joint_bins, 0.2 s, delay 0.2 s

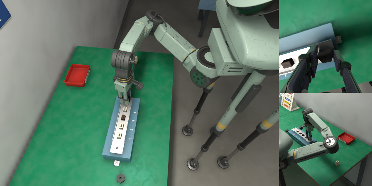R joints 51 104 -70 121 -68 100 -81, 599 81 100, 1 -1 -100, -43 -90 0, 33. Torso joints 554. Base. Camera 528 599 857, 1 -58 -81, -100 0 -2

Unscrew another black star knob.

128 128 129 127 128 129 38 0 127 128 128 128
